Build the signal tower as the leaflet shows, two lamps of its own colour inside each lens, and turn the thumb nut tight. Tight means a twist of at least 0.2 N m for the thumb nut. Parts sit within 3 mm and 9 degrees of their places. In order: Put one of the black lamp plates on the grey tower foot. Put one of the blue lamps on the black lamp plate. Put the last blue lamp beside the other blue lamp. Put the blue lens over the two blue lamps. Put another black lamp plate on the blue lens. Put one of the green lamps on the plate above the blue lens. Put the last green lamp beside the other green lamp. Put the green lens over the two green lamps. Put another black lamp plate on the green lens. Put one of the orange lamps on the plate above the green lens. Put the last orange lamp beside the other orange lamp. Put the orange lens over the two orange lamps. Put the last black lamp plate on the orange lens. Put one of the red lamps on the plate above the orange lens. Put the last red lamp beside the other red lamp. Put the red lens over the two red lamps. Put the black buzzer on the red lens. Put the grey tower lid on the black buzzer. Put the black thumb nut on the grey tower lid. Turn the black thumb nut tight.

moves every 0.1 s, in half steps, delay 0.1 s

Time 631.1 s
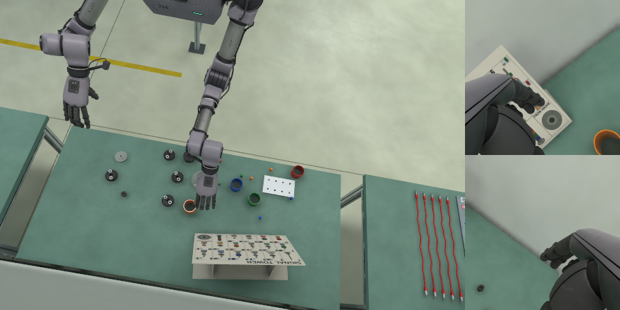C565 R404745398500600500483500401096t515488623i526605624m505606625r484606622l460602603e375746478 L504808346500600500516500599096t515512623i526395624m505394625r484394622l460398603e515758449

hold
L499496498501500502500
L494480494503500505500
L486454488506502513500
L475422482509504523500
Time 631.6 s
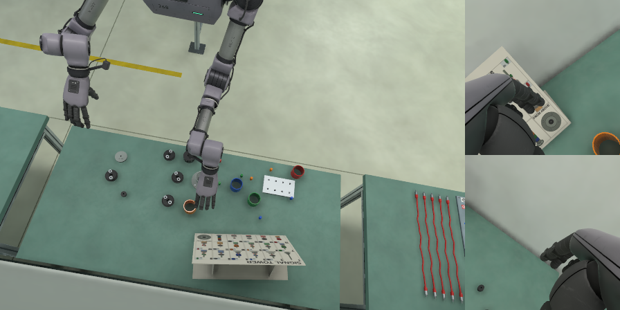C565 R404745398500600500483500401096t515488623i526605624m505606625r484606622l460602603e375746478 L502804344495600502517499599096t515512623i526395624m505394625r484394622l460398603e515757447

L462392483513510529500
L452364490514520534500
L445346503514530534500
L448334518511540530500
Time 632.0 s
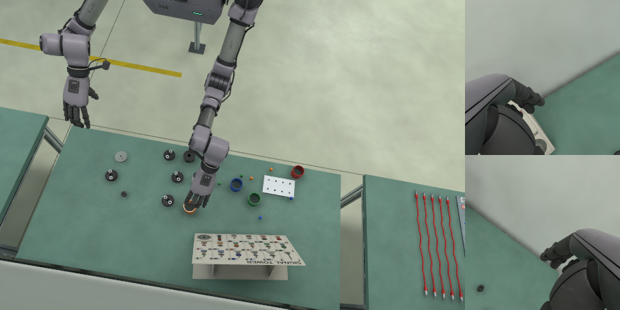C565 R404745398500600500483500401096t515488623i526605624m505606625r484606622l460602603e375746478 L492777343474596513531495595096t515512623i526395624m505394625r484394622l460398603e515752437

L456342531508544525500
L468360540504544519500
L480390540501538513500
L490426530500528507500
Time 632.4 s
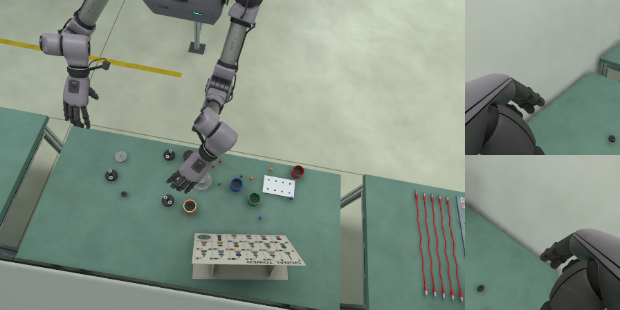C565 R404745398500600500483500401096t515488623i526605624m505606625r484606622l460602603e375746478 L484747351467591524558499582096t515512623i526395624m505394625r484394622l460398603e516745427

L496462516500516504500
L499488505
hold
hold
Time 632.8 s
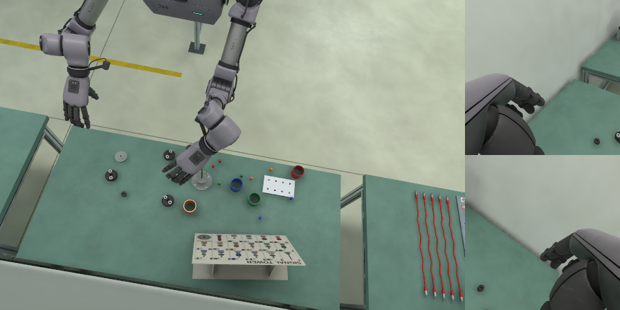C565 R404745398500600500483500401096t515488623i526605624m505606625r484606622l460602603e375746478 L484743353467591527564500577096t515512623i526395624m505394625r484394622l460398603e517743425

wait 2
R505502501500500496500
R513502502499500491500
R520502502499500487500
R527504502498500480500
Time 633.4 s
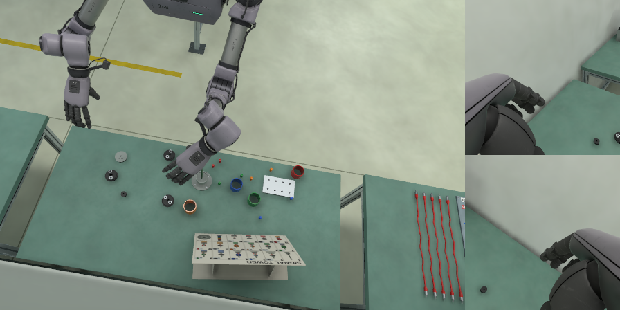C565 R405745399503600499483500401096t515488623i526605624m505606625r484606622l460602603e375746478 L483743353467591527563500577096t515512623i526395624m505394625r484394622l460398603e517743425

R534504505499500475500
R538502509500502469500
R546498510500504462500
R551494511502504457500
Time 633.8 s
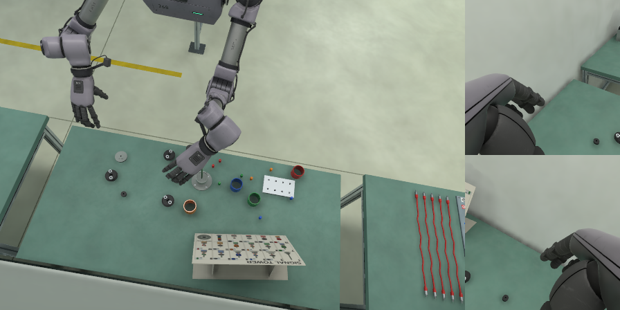C565 R414745400524597499483503402096t515488623i526605624m505606625r484606622l460602603e375747482 L483743353467591527563500577096t515512623i526395624m505394625r484394622l460398603e517743425

R553490514503504451500
R555484518506506445500
R557474521511510437500
R556466522515512432500
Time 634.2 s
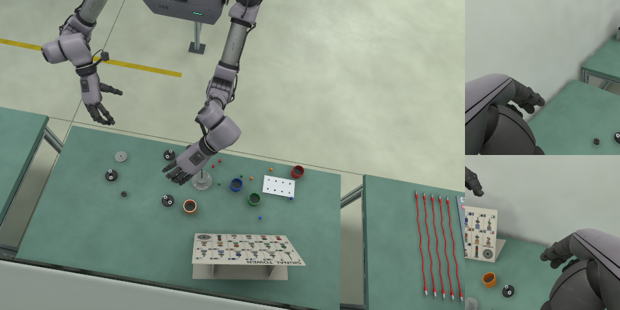C565 R428742404559581500482514403096t515488623i526605624m505606625r484606622l460602603e374748487 L483743353467591527563500577096t515512623i526395624m505394625r484394622l460398603e517743425

R550456524521514426500
R541446522527516421500
R529438517534518416500
R516430514540520412500
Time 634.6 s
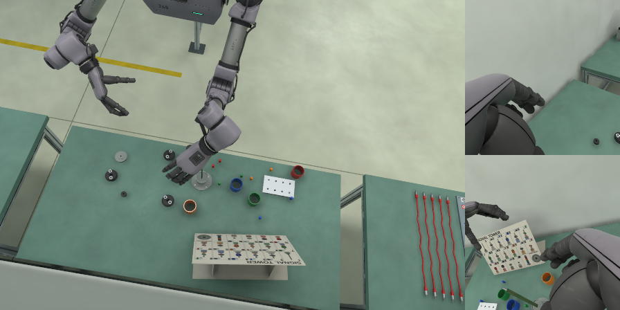C565 R439730408593537502486540409096t515488623i526605624m505606625r484606622l460602603e374748494 L483743353467591527563500577096t515512623i526395624m505394625r484394622l460398603e517743425

R499424505548520405500
R479424496555522401500
R457430486562522397500
R433442475567522394500
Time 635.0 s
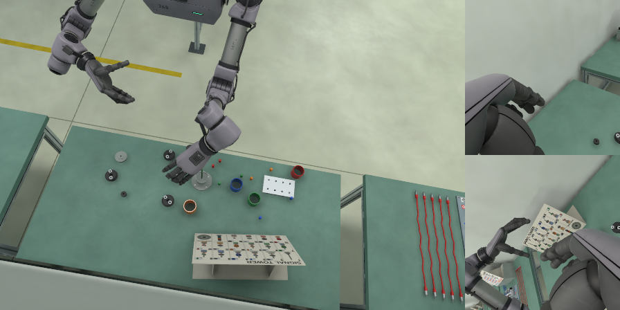C565 R437711408594470487514572432096t515488623i526605624m505606625r484606622l460602603e372747502 L484743353467591527563500577096t515512623i526395624m505394625r484394622l460398603e517743425

R414456466572522391500
R395474458576522386500
R387492456574518387500
R384502456570514385500
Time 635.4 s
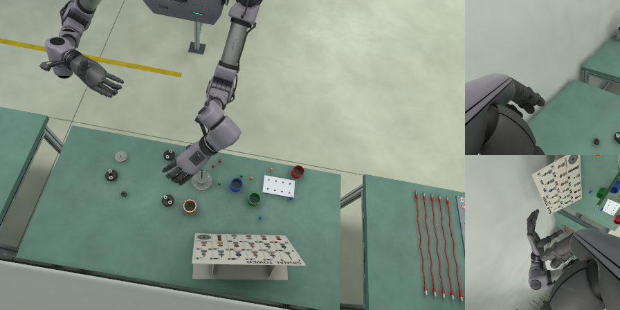C565 R416701399544429445566567467096t515488623i526605624m505606625r484606622l460602603e371746510 L483743353467591527563500577096t515512623i526395624m505394625r484394622l460398603e517743425

R391502459564508382500
R404498465554500381500
R420492469545494381500
R437494470539488383500
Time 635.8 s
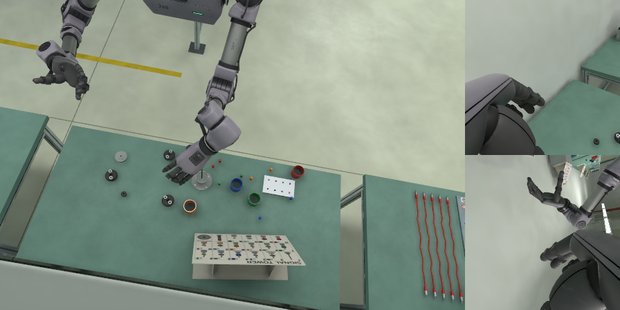C565 R393702390492447416598512483096t515488623i526605624m505606625r484606622l460602603e372746512 L483743353467591527563500577096t515512623i526395624m505394625r484394622l460398603e517743425

R455502471534482383500
R471514471535476385500
R488520472535470385500
R505522474534466390500
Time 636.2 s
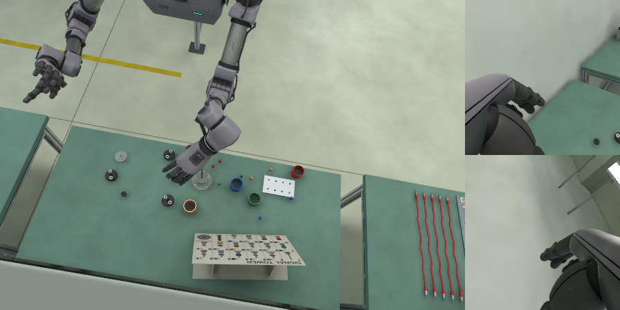C565 R382704383477492403575436487096t515488623i526605624m505606625r484606622l460602603e376749509 L484743353467591527563500577096t515512623i526395624m505394625r484394622l460398603e517743425

R525524476533460393500
R540522478533456396500
R553518484533454400500
R564512489533450408500
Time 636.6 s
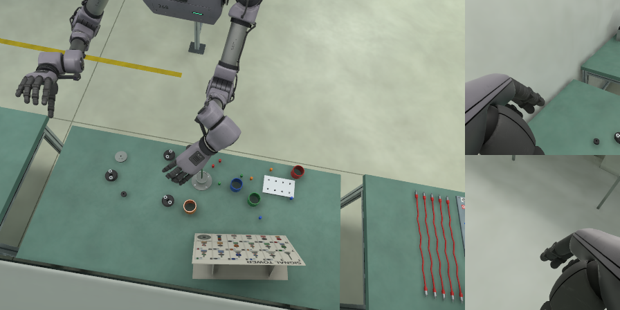C565 R387711378514524404511403478096t515488623i526605624m505606625r484606622l460602603e380753504 L483743353467591527563500577096t515512623i526395624m505394625r484394622l460398603e517743425

R571510494534448414500
R574518499540448427500
R570548504551452453500
R552586513556460487500
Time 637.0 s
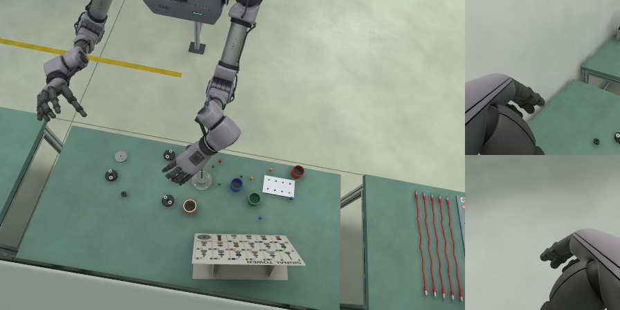C565 R404714377563523426466422447096t515488623i526605624m505606625r484606622l460602603e384755500 L483743353467591527563500577096t515512623i526395624m505394625r484394622l460398603e517743425

R522612521549470519500
R499628529547476539500
R481626537542478547500
R470616546538478547500
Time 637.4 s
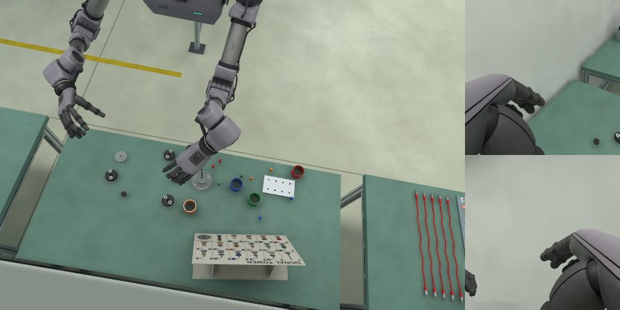C565 R411741384574554459489451414096t515488623i526605624m505606625r484606622l460602603e377751503 L483743353467591527563500577096t515512623i526395624m505394625r484394622l460398603e517743425

R464602552533476543500
R462588553532478537500
R464576552529480532500
R466562551526480527500
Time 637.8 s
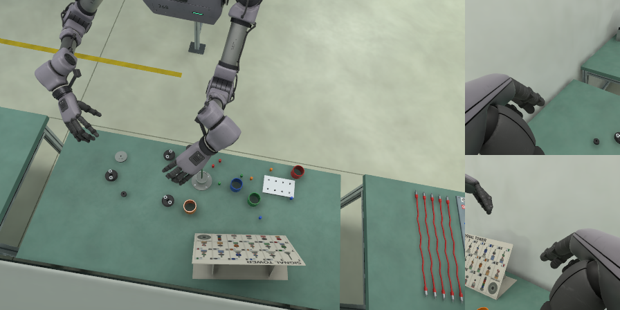C565 R403763396558580487515474405096t515488623i526605624m505606625r484606622l460602603e371746506 L483743353467591527563500577096t515512623i526395624m505394625r484394622l460398603e517743425

R466550549522482521500
R469540542519484519500
R475532536517486516500
R478524530514490512500
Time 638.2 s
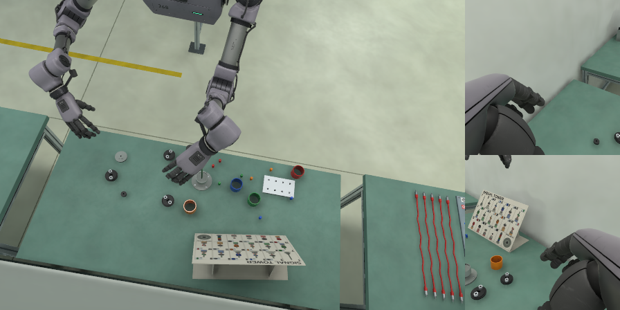C565 R396774407545589507530492405096t515488623i526605624m505606625r484606622l460602603e368742507 L483743353467591527563500577096t515512623i526395624m505394625r484394622l460398603e517743425

R483516522510492508500
R490508515506494506500
R497504507
hold
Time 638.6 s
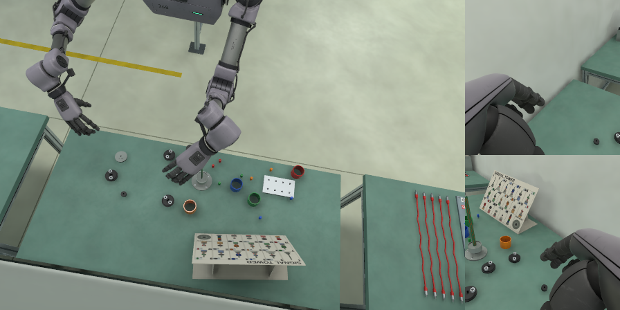C565 R393777411540591514535500406096t515488623i526605624m505606625r484606622l460602603e366741507 L483743353467591527563500577096t515512623i526395624m505394625r484394622l460398603e517743425

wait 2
Lm500502500
Lm500519499r501511501l501502501
Lm500544486r504542494l505524507
Li500501500m500555462r505563467l511553495
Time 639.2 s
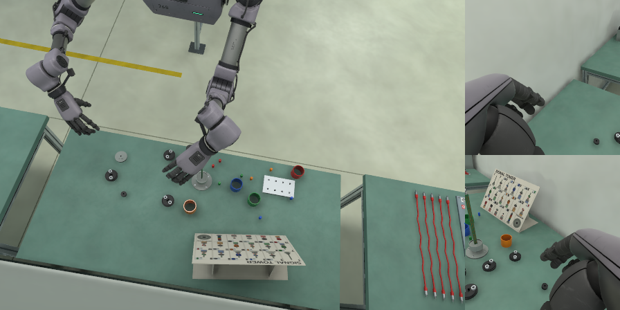C565 R393777411539591515535500406096t515488623i526605624m505606625r484606622l460602603e366741507 L483743353467591527563500577096t515512623i526395624m505407625r485402623l461400604e517743425

Lm500540456r503549448l512559467
Lr501521458l507537454
Lm500504488r500503480l501509467
Lm500501494r500501493l499498486
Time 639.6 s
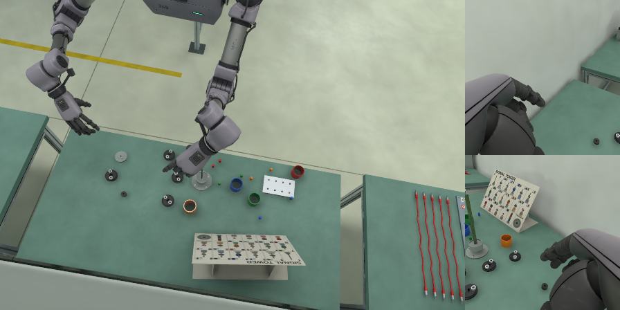C565 R393777411539591515535500406096t515488623i526605624m505606625r484606622l460602603e366741507 L483743353467591527563500577071t515512623i526396624m505457580r489460572l473464569e517743425

Li500501501m500500495r500500495l500499494
R501492497 L501506502500504500500t500497501i499508501
R502482496 L506518506500510500500t500493501i499511501
R506464491 L514534508499520498500t500490501i499512500
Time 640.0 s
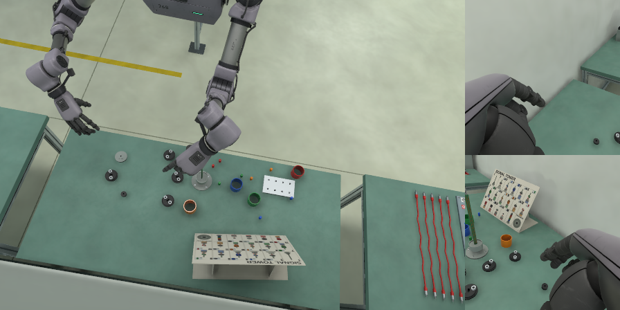C565 R393776411539591515535500406096t515488623i526605624m505606625r484606622l460602603e366741507 L484743354468591527565500576067t515511624i525401626m505457574r489460566l473462560e518744426

R509448488 L519552512499530498500t500489500i500504500
R508448486 L523562514499536498500t500495500i500503500
R506462491 L524564516499538498500t500495500i500502500
R504478495 L524566516499538498500t500496500i500506500r500500499l500500499
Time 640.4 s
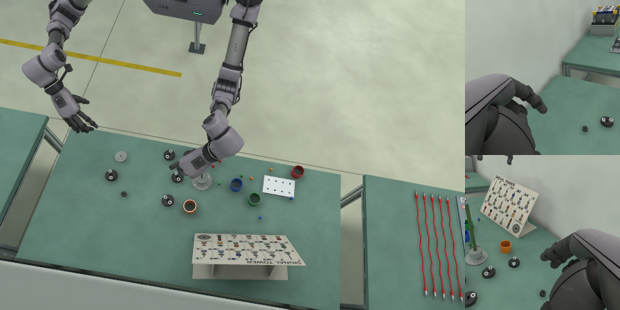C565 R394768409539591515535500406096t515488623i526605624m505606625r484606622l460602603e364739504 L487753356474591532578500562052t515499624i525408626m505457574r489460566l473462560e523745426

L524566516499538498500t500490500i499510500m500500498r500500498l500500498
R500498500 L524564516499538498500t500497500i500501500m500499500r500499500l500500499
L524564516497536499500t500502500i501496500m500500501r500500501l500500501
L523562514497536499500l500500501
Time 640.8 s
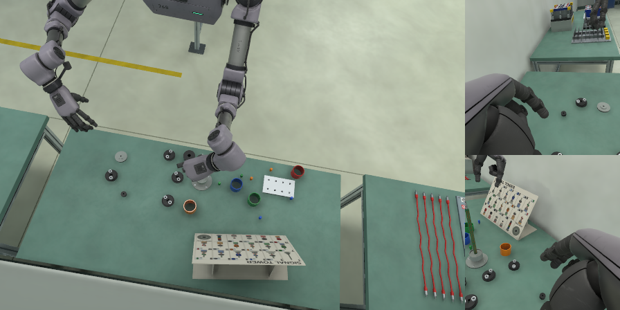C565 R395765408539591515535500406096t515488623i526605624m505606625r484606622l460602603e363738503 L493767360486592537593499537041t515492624i524416626m505457573r489460565l473462558e527746425

L522564517498538497500
L524566516498538497500
L522564517499538498500
L522564517499538498500
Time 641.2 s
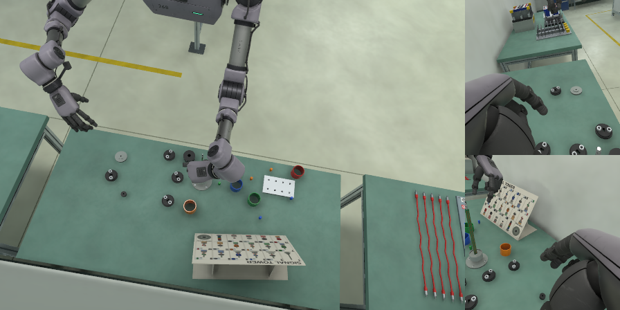C565 R395765408539591515535500406096t515488623i526605624m505606625r484606622l460602603e363738503 L498781363497592538599499510048t515496624i524411626m505457574r489460566l473462559e528744424

L521562515496536498500
L518554515498532497500
L513538511499524498500
L508520505499514498500
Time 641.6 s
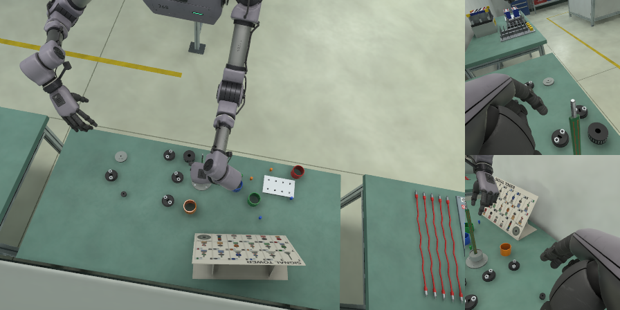C565 R395765408539591515535500406096t515488623i526605624m505606625r484606622l460602603e363738503 L504796367509593537598497481048t515497624i524411626m505457574r489460566l473462559e526741420

L504508502
hold
hold
B500499500
B501490500
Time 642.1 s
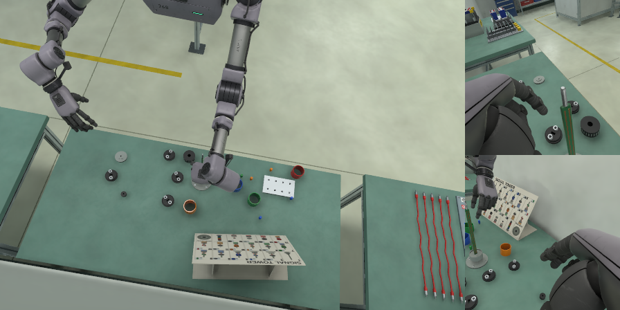C565 R395765408539591515535500406096t515488623i526605624m505606625r484606622l460602603e363738503 L505797368511593536597497478048t515497624i524411626m505457574r489460566l473462559e525740420

B502476500
B504461500
B505450500
L497500499 B505444500
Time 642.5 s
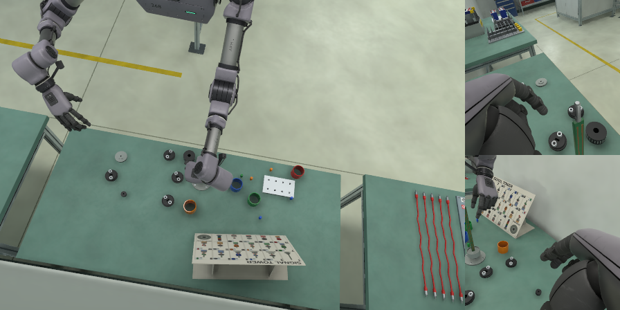C565 R383765409539591515535500406096t515488623i526605624m505606625r484606622l460602603e348738504 L493797368511593536597497478048t515497624i524411626m505457574r489460566l473462559e510740421

B504446500
B504454500
B503466500
B502482500
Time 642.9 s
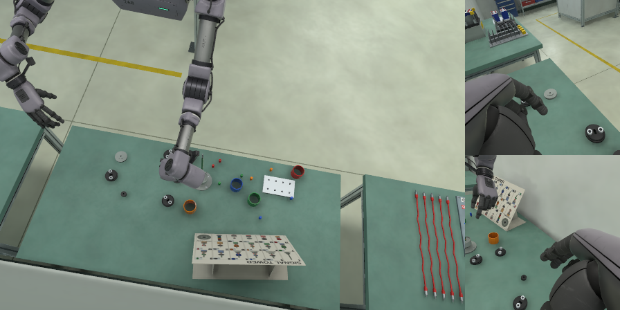C565 R360765411539591515535500406096t515488623i526605624m505606625r484606622l460602603e328738506 L470797370511593536597497478048t515497624i524411626m505457574r489460566l473462559e490740423

hold
R504502500
hold
hold
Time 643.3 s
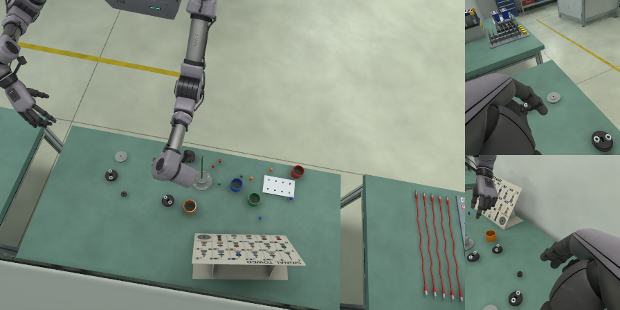C565 R359765411540591515535500406096t515488623i526605624m505606625r484606622l460602603e326738506 L468797370512593536597496478048t515497624i524411626m505457574r489460566l473462559e489740423

hold
hold
hold
R500506500 L500506500
R500516500e500516500 L500516500e500516500
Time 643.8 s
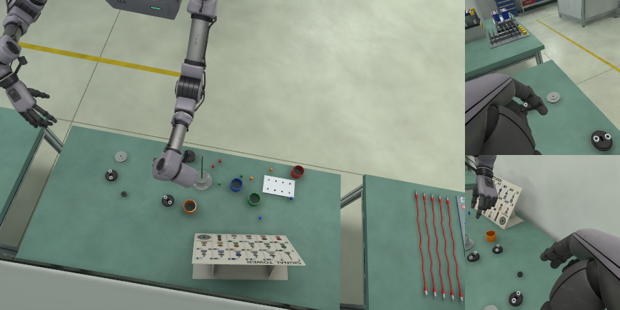C565 R358765411539591515535500406096t515488623i526605624m505606625r484606622l460602603e327738506 L468798370511593536597497478048t515497624i524411626m505457574r489460566l473462559e489740422

R500528500e497528499 L500528500e500532500
R500538500e497538499 L501538502e500542500
R500544500e503544501 L500544500e500540500
R500552500e507550500 L500552500e499540498
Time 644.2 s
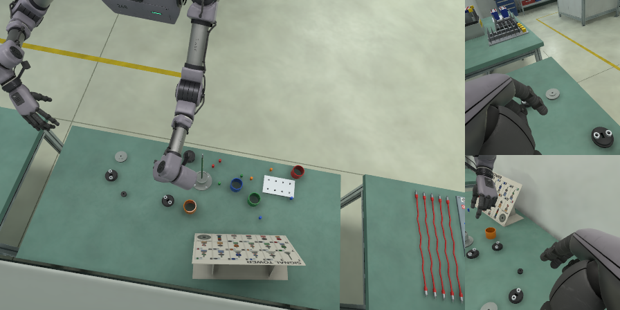C565 R358773411539591515535500406096t515488623i526605624m505606625r484606622l460602603e327746506 L468806370511593536597497478048t515497624i524411626m505457574r489460566l473462559e489748422

R500548500e503546501 L500548500e499540498
R500544500e503544501 L500544500e499540498
R500540500e500540500 L499540498e500542500
R501540502e498540501 L500540500e500542500
